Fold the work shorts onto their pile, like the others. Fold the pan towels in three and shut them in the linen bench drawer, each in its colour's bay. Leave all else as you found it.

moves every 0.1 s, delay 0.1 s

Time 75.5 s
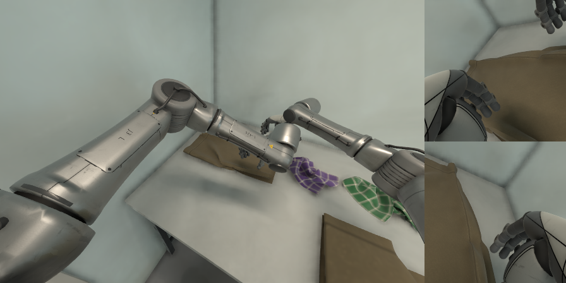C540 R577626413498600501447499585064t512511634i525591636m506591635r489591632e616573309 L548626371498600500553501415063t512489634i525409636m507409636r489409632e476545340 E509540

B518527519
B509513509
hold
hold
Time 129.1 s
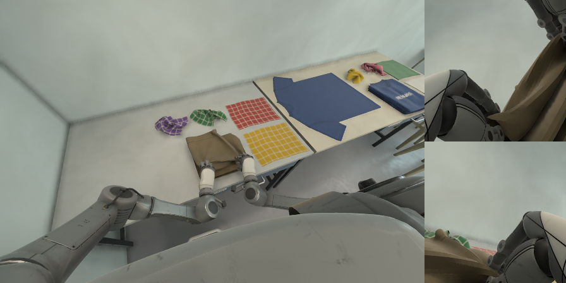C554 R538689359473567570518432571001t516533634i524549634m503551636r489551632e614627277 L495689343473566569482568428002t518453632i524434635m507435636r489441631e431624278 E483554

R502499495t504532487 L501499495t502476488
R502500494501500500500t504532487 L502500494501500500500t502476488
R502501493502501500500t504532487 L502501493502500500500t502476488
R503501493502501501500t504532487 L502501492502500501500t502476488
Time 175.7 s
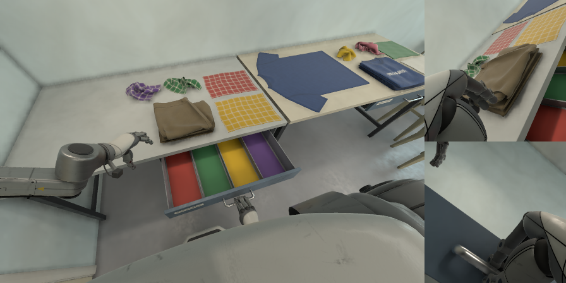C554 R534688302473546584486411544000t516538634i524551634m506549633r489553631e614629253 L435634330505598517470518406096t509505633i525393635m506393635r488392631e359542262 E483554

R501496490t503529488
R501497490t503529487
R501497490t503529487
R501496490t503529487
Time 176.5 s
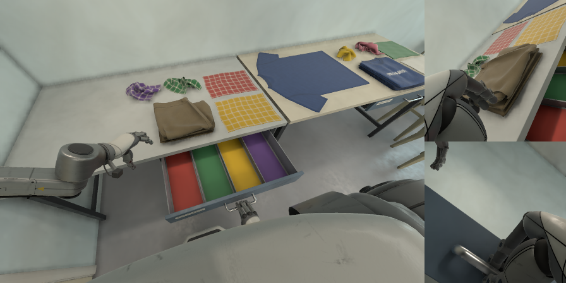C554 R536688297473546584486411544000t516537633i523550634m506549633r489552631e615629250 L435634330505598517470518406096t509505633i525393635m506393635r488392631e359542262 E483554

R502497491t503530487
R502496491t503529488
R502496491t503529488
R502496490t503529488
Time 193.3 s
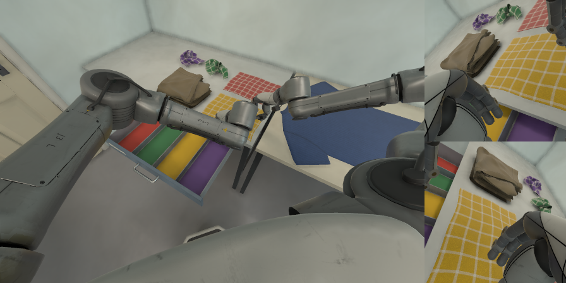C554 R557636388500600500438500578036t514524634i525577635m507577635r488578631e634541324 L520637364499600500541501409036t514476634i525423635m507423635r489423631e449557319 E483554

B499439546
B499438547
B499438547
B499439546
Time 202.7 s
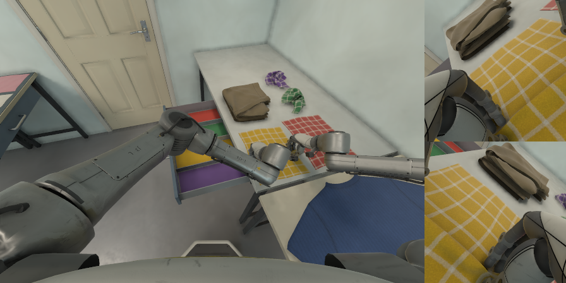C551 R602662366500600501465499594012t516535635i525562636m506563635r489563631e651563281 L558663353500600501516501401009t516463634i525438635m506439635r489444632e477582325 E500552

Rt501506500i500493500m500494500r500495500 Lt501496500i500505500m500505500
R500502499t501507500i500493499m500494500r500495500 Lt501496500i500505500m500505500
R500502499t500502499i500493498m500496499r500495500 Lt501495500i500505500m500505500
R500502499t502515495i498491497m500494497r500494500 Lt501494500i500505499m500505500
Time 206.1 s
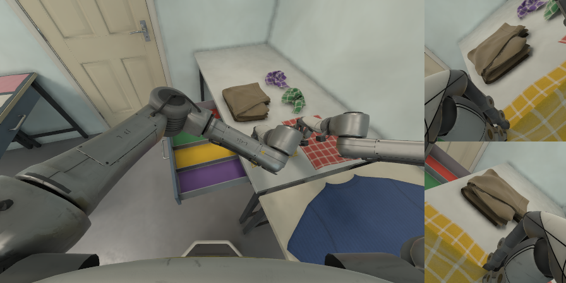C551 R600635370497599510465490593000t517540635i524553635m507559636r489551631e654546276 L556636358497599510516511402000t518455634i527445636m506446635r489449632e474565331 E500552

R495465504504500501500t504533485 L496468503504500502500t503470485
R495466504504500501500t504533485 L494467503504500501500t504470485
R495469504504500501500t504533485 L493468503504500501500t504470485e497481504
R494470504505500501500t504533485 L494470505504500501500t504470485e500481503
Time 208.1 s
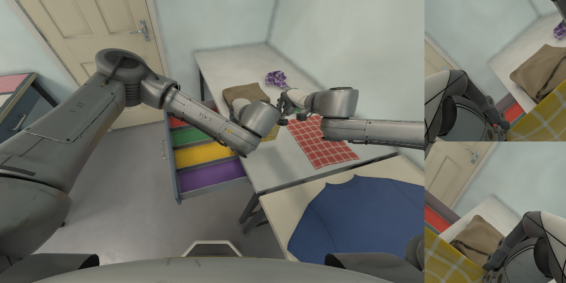C551 R570609377493596527466472590000t517540635i524553635m507559636r489551631e649548287 L527610365492596527516528405000t518455634i527445636m506446635r489449632e446550337 E500552

R468498499t504533485 L468499499t503470485
R468498499501500500500t504533485 L468499499t503470485e473495499
R469499500t504533485 L467500499500499501500t503470485
R469500501t504533485 L467498498t503470485
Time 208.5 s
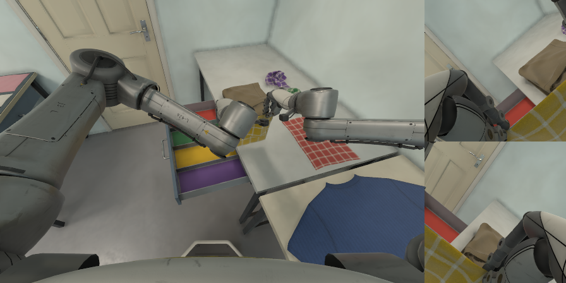C551 R558609377492596528465471589000t517540635i524553635m507559636r489551631e645552294 L515609365492596528516529406000t518455634i527445636m506446635r489449632e436548336 E500552

R470499501501499500500t504533485e483510522 L469498499501500501500t503470485
R471498500t504533485e484508520 L470500500t503470485
R473498500501500500500t504533485e484509519 L472500500t503470485
R474500500501500501500t504533485e482510519 L473500499500499501500t503470485
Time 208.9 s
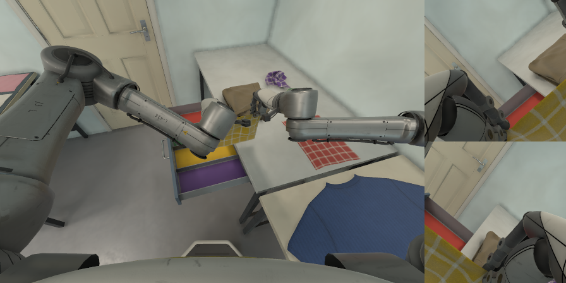C551 R546609378492595529465470589000t517540635i524553635m507559636r489551631e638557303 L502610364491595529516530406000t518455634i527445636m506446635r489449632e424547334 E500552

R475501500t504533485e482509518 L475500500t503470485
R477502501t504533485 L476500500t503470485
R478504501499500499500t504533485 L477503501499500500500t503470485
R478507501t504533485 L478507502499500499500t503470485
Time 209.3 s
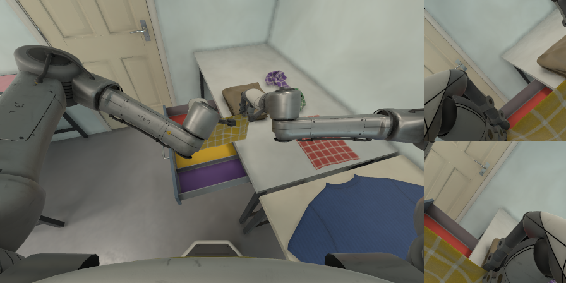C551 R534610378491595529465470589000t517540635i524553635m507559636r489551631e629561312 L491610365490595529516530406000t518455634i527445636m506446635r489449632e412546330 E500552

R479511501499499499500t504533485 L479511502499499499500t503470485e482502493
R480514501t504533485 L480513501498499500500t503470485
R481516501499500500500t504533485 L481516501498500500500t503470485
R481519501498500500500t504533485 L481518501t503470485
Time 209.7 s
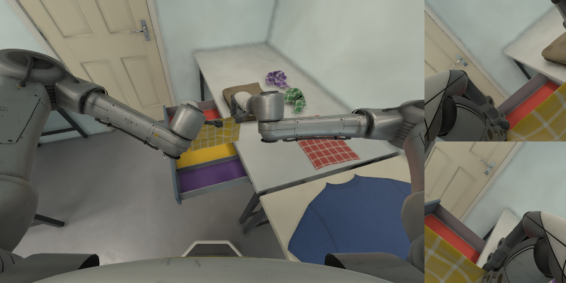C551 R526614379492596527464472589000t517540635i524553635m507559636r489551631e624565316 L483614365491596527517528406000t518455634i527445636m506446635r489449632e407547328 E500552

R482521501t504533485e482513510 L481520502499500499500t503470485
R483522500499500499500t504533485 L482522502498500499500t503471485
R485521500499500499500t504533485 L484522501t503471485
R487519500499500500500t504533485 L486520500499500500500t503471486e491509494
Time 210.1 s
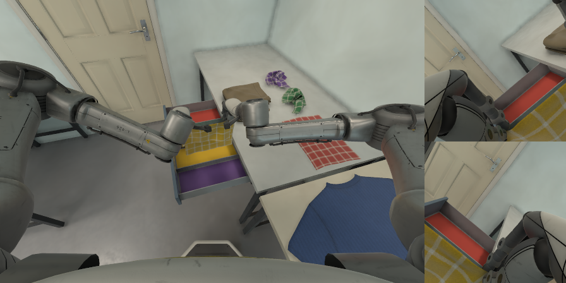C551 R518624379493597525464475590000t517540635i524553635m507559636r489551631e615573320 L475624366492597524517525405000t518455634i527445636m506446635r489449632e398553323 E500552

R490514500499500500500t504533485 L489515499t503470486e494505496
R493509500t504533485 L493509499t503470486
R497504500t504533485 L496505498t503470486
Rt504533485 Lt503470485
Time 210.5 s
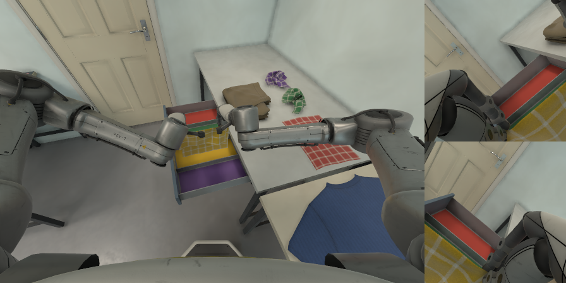C551 R514630380493597523464476590000t517540635i524553635m507559636r489551631e612576321 L471630366492597524517525405000t518455634i527445636m506446635r489449632e397554322 E500552

Rt504533485 Lt503470485
Rt504533485 Lt503470485
Rt504533485 Lt503470485
Rt504533485 Lt503470485
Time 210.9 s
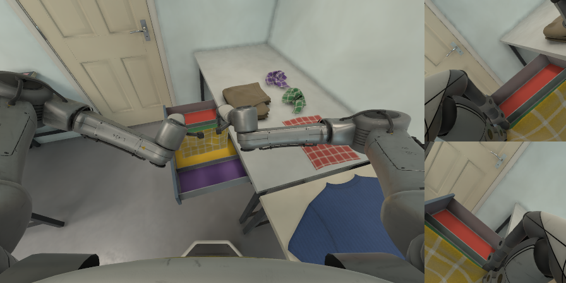C551 R513630380493597523464476590000t517540635i524553635m507559636r489551631e611576321 L470630366492597524517525405000t518455634i527445636m506446635r489449632e396555321 E500552

Rt504533485 Lt503470485
Rt504533485 Lt503471485
Rt504533485 Lt503471485
Rt504533485 Lt503471485
Rt504533485 Lt503470486
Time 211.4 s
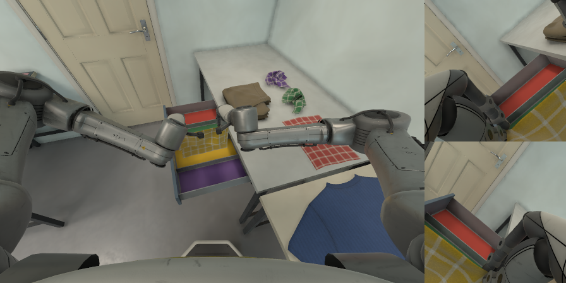C551 R514630380493597523464476590000t517540635i524553635m507559636r489551631e611576321 L470630366492597524517525405000t518455634i527445636m506446635r489449632e396555322 E500552

Rt504533485 Lt503470486
Rt504533485 Lt503470486
Rt504533485 Lt503470485
Rt504533485 Lt503470485
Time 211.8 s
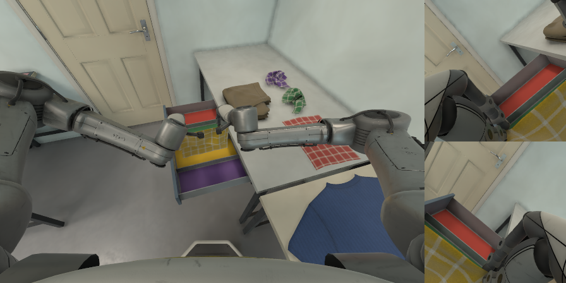C551 R514630380493597523464476590000t517540635i524553635m507559636r489551631e611576321 L470630366492597524517525405000t518455634i527445636m506446635r489449632e396555321 E500552

R501501497t504533485 L500501497499500500500t503470485
R501502495499499500500t504533485 L501503495t503470485
R502504493498499500500t504533485 L501505493498499499500t503470485
R503506491498500499500t504533485 L502507491498499499500t503470485
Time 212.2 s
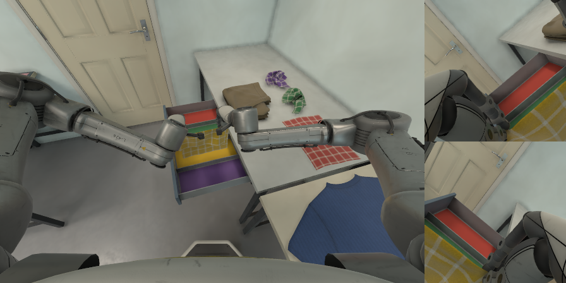C551 R514631378493597522463477590000t517540635i524553635m507559636r489551631e612576321 L471632365493597522518523404000t518455634i527445636m506446635r489449632e396556321 E500552

R504508490497500499500t504533485 L502509490497500499500t503470485
R503508490497500499500t504533485 L502510490497500499500t503471485
R502508492497500499500t504533485 L501509492497500499500t503471485
R502508495497500499500t504533485 L501509495497500499500t503471486
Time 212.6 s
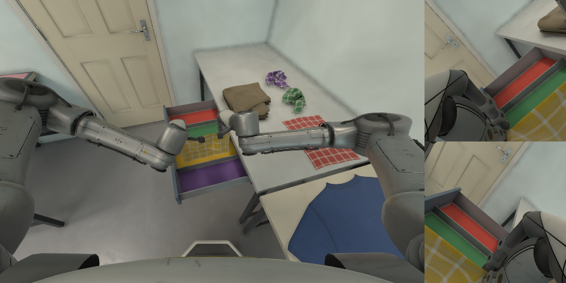C551 R515635375494598518463481591000t517540635i524553635m507559636r489551631e612577320 L472635362494598518519519404000t518455634i527445636m506446635r489449632e396558321 E500552

R502507497497500499500t504533485 L501508497497500499500t503470486
R501507498497500499500t504533485 L500507498497500499500t503470486e502499501
R500506501497500499500t504533485 L499506500497500499500t503470486e502498501
R500505504t504533485 L498505503497500500500t503471485
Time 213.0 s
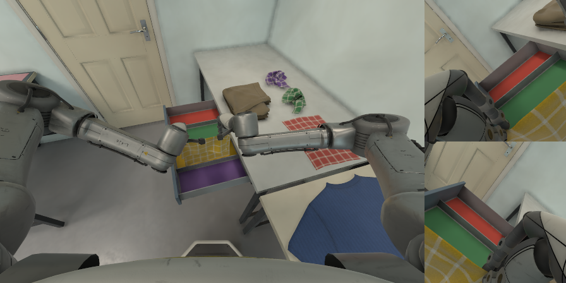C551 R515639374496599513463486592000t517540635i524553635m507559636r489551631e612578320 L472640361496599513519514403000t518455634i527445636m506446635r489449632e397559321 E500552

R499505507498500500500t504533485 L497505507498500500500t503471485
R498504510498500500500t504533485e493496506 L497504511499500499500t503471486
R498503512t504533485 L496504512498500499500t503471486
R498503512499500499500t504533485 L495503512t503471486
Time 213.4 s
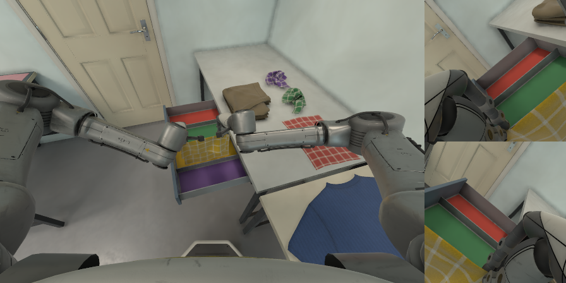C551 R515641377496599511463488592000t517540635i524553635m507559636r489551631e610578321 L471642364496599511519511403000t518455634i527445636m506446635r489449632e396559321 E500552

R497503511t504533485 L496502511499500500500t503471486
R498502511499500500500t504533485 L496502511t503471486
R499502512499500500500t504533485 L496502511t503471486
R498502511t504533485 L496503510499500499500t503471486
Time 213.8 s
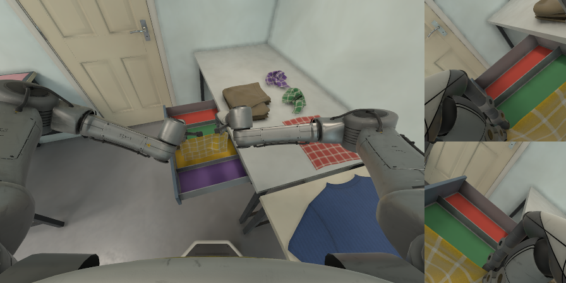C551 R513642382497600509463491592000t517540635i524553635m507559636r489551631e607577323 L470643369496600509519509402000t518455634i527445636m506446635r489449632e396559321 E500552

R498503510t504533485 L496503509t503471486
R498503509t504533485 L496503509t503471486e503498502
R498504509500500500500t504533485 L497504508t503471486
R499505509t504533485 L497505508t503471486
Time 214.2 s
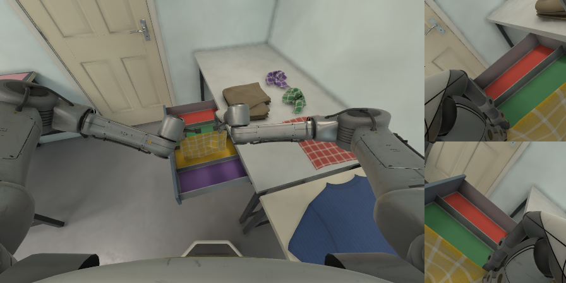C551 R512645387497600508463491592000t517540635i524553635m507559636r489551631e603578325 L468646374497600508520508402000t518455634i527445636m506446635r489449632e397559321 E500552

R499507509t504533485 L497506508t503471486
R499507508500500499500t504533485 L497506508500500500500t503471486
R499507508t504533485 L497506507t503471486
R498507509500500500500t504533485 L497507507t503471486
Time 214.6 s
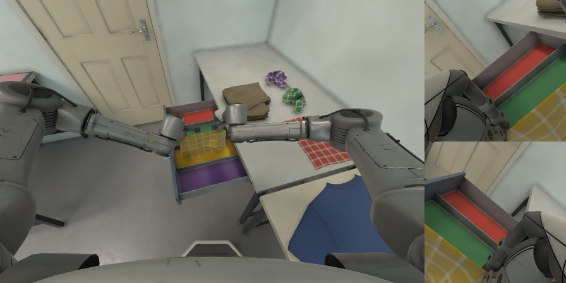C551 R511648390498600508463492592000t517540635i524553635m507559636r489551631e601579325 L467648377497600507520508402000t518455634i527445636m506446635r489449632e397560321 E500552

R498508508t504533485e491501503 L497508507t503471486
R499508508t504533485 L497508508500500500500t503471486
R499508508500500500500t504533485 L497508507t503471486
R499508507t504533485 L497508507t503471486
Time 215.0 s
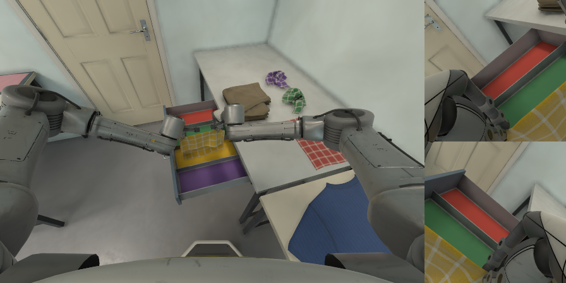C551 R510652394498600507463492592000t517540635i524553635m507559636r489551631e597580326 L466652381498600507520507402000t518455634i527445636m506446635r489449632e398563321 E500552

R499507507t504533485 L498507507500500500500t503471486
R499506507t504533485 L498507507t503471486
R499507508t504533485 L497507507t503471486
R500508508t504533485 L497508507t503471486
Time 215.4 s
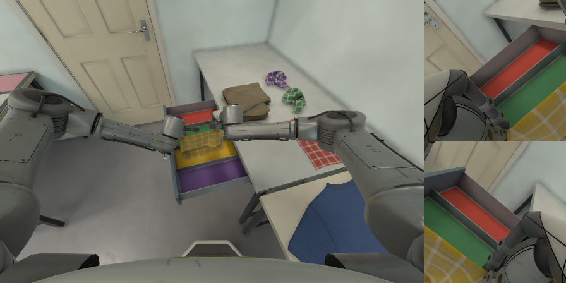C551 R509655397498600507463493592000t517540635i524553635m507559636r489551631e594582327 L465656384498600506520507402000t518455634i527445636m506446635r489449632e399565321 E500552

R500507508t504533485 L498508508t503471486
R500507508t504533485 L498507508t503471486e507503503
R499507508t504533485 L498507508t503471486
R499507508t504533485 L497507508t503471486
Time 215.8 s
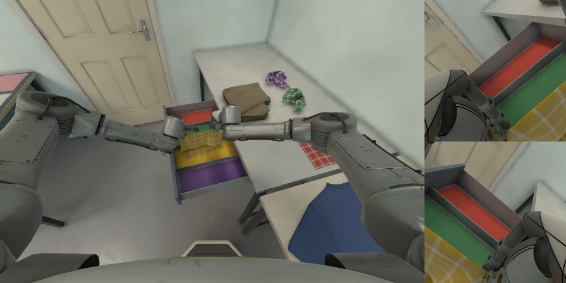C551 R508659401498600507463493592000t517540635i524553635m507559636r489551631e591584327 L465660387498600506520507402000t518455634i527445636m506446635r489449632e401567322 E500552

R499507508t504533485 L497508507t503471486
R499506508t504533485 L498507507t503471486
R499506508t504533485 L498507507t503471486
R499507508t504533485 L498507507t503471486
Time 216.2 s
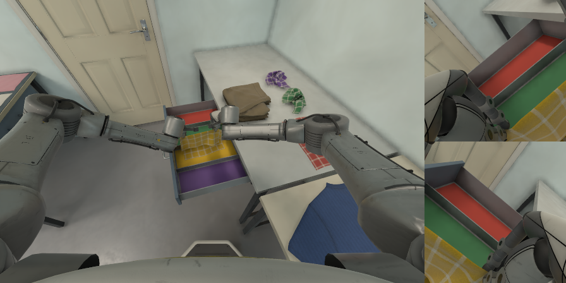C551 R507663404498600507463493592000t517540635i524553635m507559636r489551631e587586327 L464664391498600507520507402000t518455634i527445636m506446635r489449632e403569322 E500552

R499506507t504533485 L497507506t503471486
R499505505t504533485 L498506505t503471486
R500504504t504533485 L499504504t503471486
R501503502t504533485 L499502503t503471486
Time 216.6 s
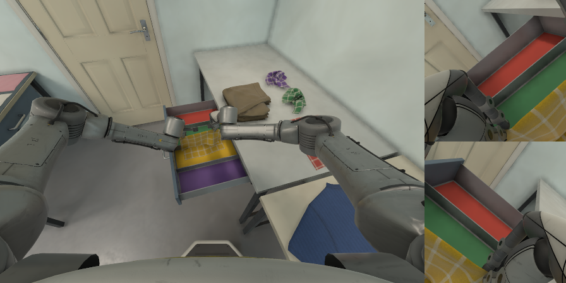C551 R506666407498600507463493592000t517540635i524553635m507559636r489551631e583587327 L463667394498600506520507402000t518455634i527445636m506446635r489449632e404572322 E500552

R501501501t504533485 Lt503471486
Rt504533485 Lt503471486
Rt504533485 Lt503471486
Rt504533485 Lt503471486
Rt504533485 Lt503471486
Rt504533485 Lt503471486
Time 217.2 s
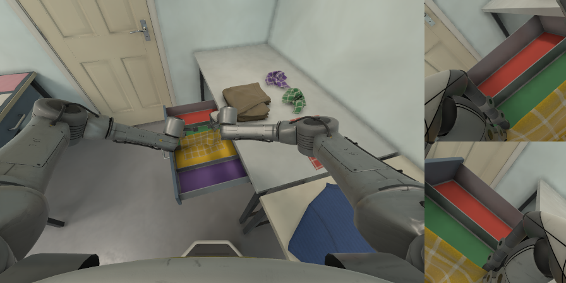C551 R506667408497600507463493592000t517540635i524553635m507559636r489551631e581588327 L463667394498600507520507402000t518455634i527445636m506446635r489449632e405573322 E500552

Rt504533485 Lt503471486
R501497498t504533485 L499497498t503471486
R502495497t504533485 L499495496t503471486
R502492495t504533485 L500492495t503471486
R502490493t504533485 L500490494t503471486
R503488492t504533485 L501488493500501501500t503471486
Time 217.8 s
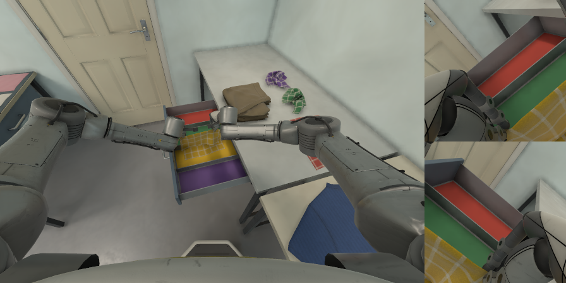C551 R506665407497600507463493592000t517540635i524553635m507559636r489551631e583588327 L463666393498600507520507402000t518455634i527445636m506446635r489449632e404572322 E500552

R503487491t504533485e508491502 L502486491501501501500t503471486e498490502
R503487491t504533485 L501486491t503471486
R504487491501500500500t504533485 L501486490t503471486
R504487490t504533485 L501487490t503471486
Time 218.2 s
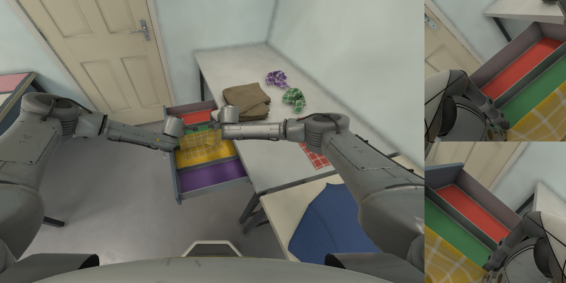C551 R507660404497600507463492592000t517540635i524553635m507559636r489551631e587585328 L463661390497600508519508402000t518455634i527445636m506446635r489449632e402568322 E500552

R504486490t504533485 L501487489t503471486
R503486491t504533485 L502486489501500501500t503471486
R504487491t504533485 L502486490t503471486
R504487491t504533485 L502487490t503471486
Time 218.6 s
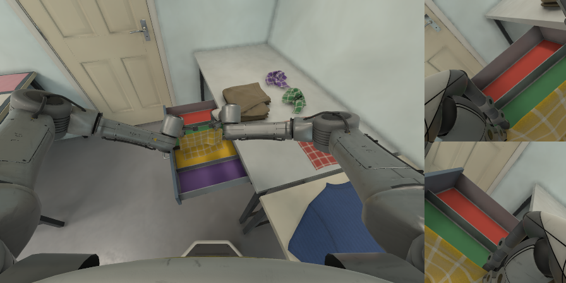C551 R508655400497600508463491592000t517540635i524553635m507559636r489551631e592583327 L464656386497600509519509402000t518455634i527445636m506446635r489449632e399565321 E500552

R504487490501500500500t504533485 L501488490t503471486
R504487490t504533485 L501487490t503471486e497491500
R504487490t504533485 L501487489501501500500t503471486e497491500
R504487490t504533485 L500488490t503471486
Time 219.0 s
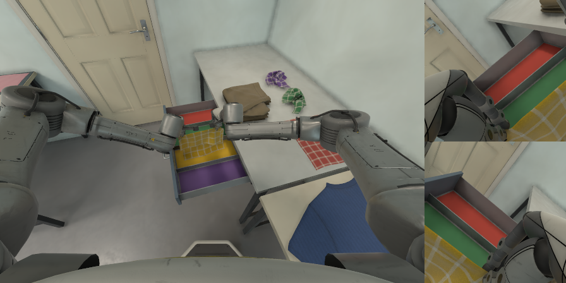C551 R509650396497600509463490592000t517540635i524553635m507559636r489551631e597580326 L465650382497600509519510402000t518455634i527445636m506446635r489449632e397561321 E500552

R504487489t504533485 L500488490501500501500t503471486
R504487489501500500500t504533485e508491500 L501487490t503471486
R504486490t504533485e508491500 L501487489501500501500t503471486
R504486490501500500500t504533485 L502486489t503471486
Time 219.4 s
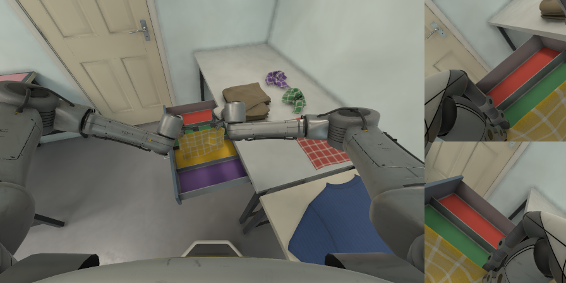C551 R510645392497599510463490592000t517540635i524553635m507559636r489551631e600578326 L466646379496599511518511402000t518455634i527445636m506446635r489449632e396559321 E500552

R504485490501500500500t504533485 L502486490501500501500t503471486
R504484491501500500500t504533485 L502485491t503471486
R503483491501500500500t504533485 L502484491501500501500t503471486
R503484490501500500500t504533485 L502483490501500501500t503471486e498490500
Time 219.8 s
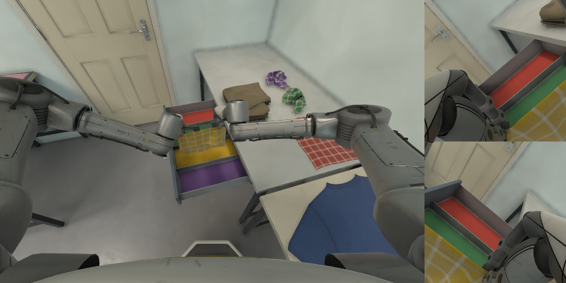C551 R511639388496599512463488592000t517540635i524553635m507559636r489551631e603576325 L467640375496599512518513403000t518455634i527445636m506446635r489449632e395557320 E500552

R504484489502500500500t504533485 L502484489501500501500t503471486e500490501
R504485489t504533485 L502485489501500501500t503471486e500491501
R504486490501500500500t504533485 L502487489501500500500t503471486e499494500
R504487490t504533485 L502488489501500500500t503471486
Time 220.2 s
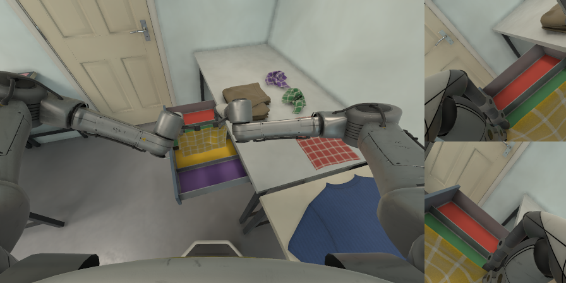C551 R512633384496599514463486592000t517540635i524553635m507559636r489551631e607573325 L468634371495599514518515403000t518455634i527445636m506446635r489449632e394553320 E500552

R504489489501500500500t504533485 L503489488501500501500t503471486
R505491489t504533485 L503491488501500501500t503471486
R506493489501500500500t504533485 L502493488501500501500t503471486
R505495487t504533485 L502495487501500501500t503471486
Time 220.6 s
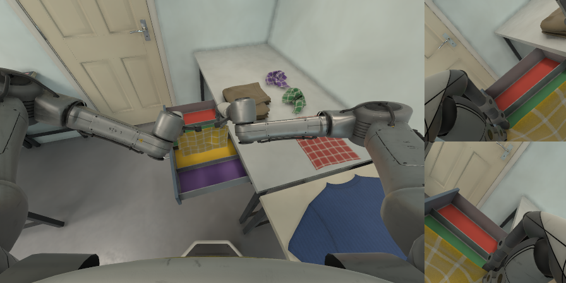C551 R513629380496599515463484592000t517540635i524553635m507559636r489551631e610571323 L470629367495599516518516403000t518455634i527445636m506446635r489449632e394552320 E500552

R504497486t504533485e507499496 L502498485t503471485
R505499484t504533485e505498497 L503499484t503471485i493519491
R505500482499500500500t504533485 L504500482499500500500t503471486
R505500482t504533485 L503500481498500500500t503471486e502502501
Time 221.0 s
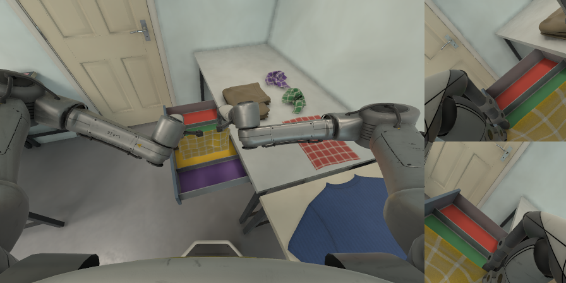C551 R515628374495599516463484592000t517540635i524553635m507559636r489551631e613572322 L471629361494598517518517403000t518455634i527445636m506446635r489449632e394553321 E500552

R506500483499500499500t504533485 L503500480t503471486e504501502
R505500486498500499500t504533485 L503500484499500500500t503471486
R504501490t504533485 L502501489498500500500t503471486
R502505495498500499500t504533485 L500505495498500500500t503471486
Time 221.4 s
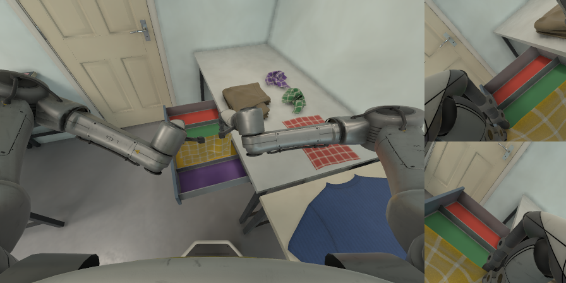C551 R517628367496599514463485592000t517540635i524553635m507559636r489551631e615572320 L473629354495599515518516403000t518455634i527445636m506446635r489449632e395554321 E500552

R501509499t504533485 L499509499498500500500t503471486
R500513502498499499500t504533485 L498513501498500500500t503471486
R501515503t504533485 L498516502t503471486
R501515503499500500500t504533485 L499515502499500500500t503471486
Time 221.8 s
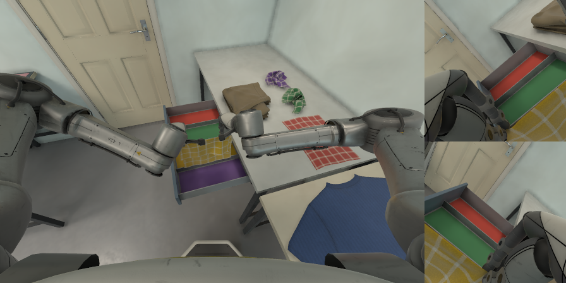C551 R517632366497599511463488592000t517540635i524553635m507559636r489551631e615574320 L473632353495599512518512403000t518455634i527445636m506446635r489449632e396556321 E500552

R501514504499500500500t504533485e496505501 L498514501498500499500t503471486e500505498
R500511505499500499500t504533485 L498511503t503471486
R499509506t504533485 L497510506t503471486
R499509508t504533485 L496509508t503471486
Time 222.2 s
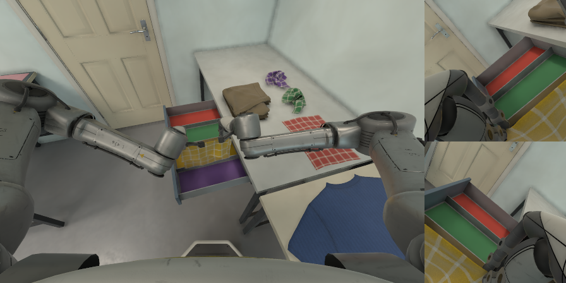C551 R516638368497600509463490592000t517540635i524553635m507559636r489551631e613576320 L473639355496599510519510402000t518455634i527444636m506446635r489449632e396559321 E500552

R499509510500500500500t504533485 L495508510t503471486
R498508511t504533485 L496508511499500500500t503471486
R498507512499500500500t504533485 L496509511t503471486
R499506513t504533485 L496508512t503471486
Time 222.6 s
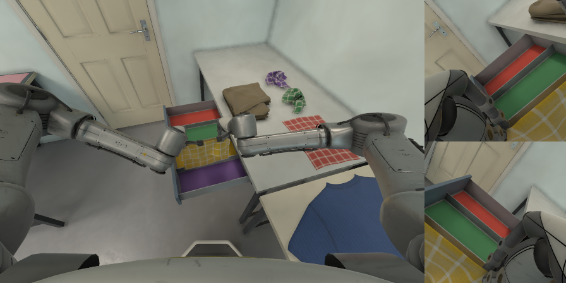C551 R515643373497600508463491592000t517540635i524553635m507559636r489551631e610579321 L471643360497600509519509402000t518455634i527444636m506446635r489449632e396561320 E500552

R498506514t504533485 L495507513t503471486e501499501
R498506515t504533485 L495507513t503471486
R498506516500500499500t504533485 L495507514499501500500t503471486
R497506516t504533485e487499507 L495507514t503471486
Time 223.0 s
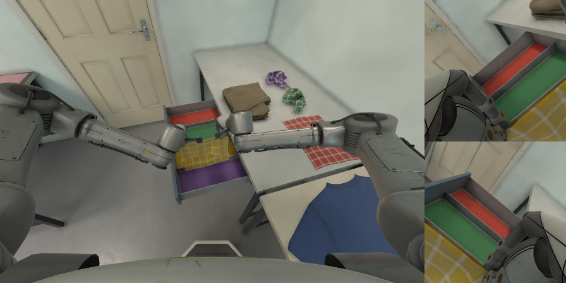C551 R514646379497600507463492592000t517540635i524553635m507559636r489551631e606579323 L470647365497600508519509402000t518455634i527444636m506446635r489449632e396561320 E500552

R497507515t504533485e488499506 L494506514t503471486
R498507514500500500500t504533485 L495507513t503471486
R499506513t504533485 L495507513500500500500t503471486
R499506513t504533485 L495506512t503471486
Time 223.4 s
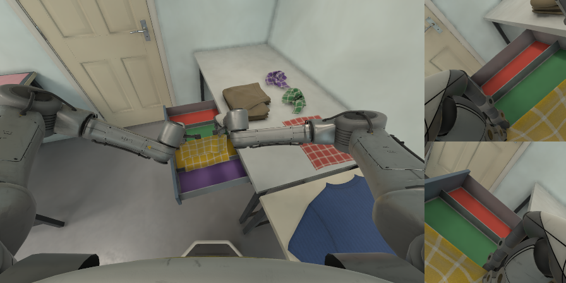C551 R512650385498600506462494592000t517540635i524553635m507559636r489551631e602580324 L468650371497600507518508402000t518455634i527444636m506446635r489449632e397562320 E500552

R499506512t504533485 L496506512t503471486
R499507512t504533485 L496507511t503471486
R499507512t504533485 L496508511t503471486
R499507513t504533485 L496508511t503471486e506503503
